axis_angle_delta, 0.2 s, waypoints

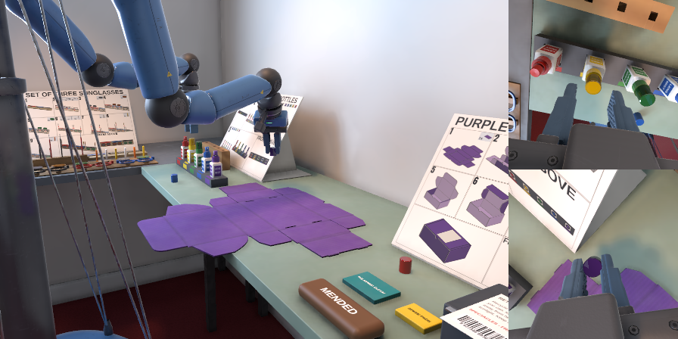R 537 -325 117, 40 12 -91, 28 -96 0, 20. L 600 24 146, 0 0 -100, -53 -85 0, 38. Base. Camera -612 -866 366, 86 45 -24, 47 -89 -1

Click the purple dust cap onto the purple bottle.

right position: -4.4 8.0 2.3; rotation: -0.01 0.00 -1.00 12.8; gripper: 0.0
left position: 0.0 0.0 0.0; rotation: -0.71 -0.70 0.00 0.1
base: 0.0 0.0 0.0
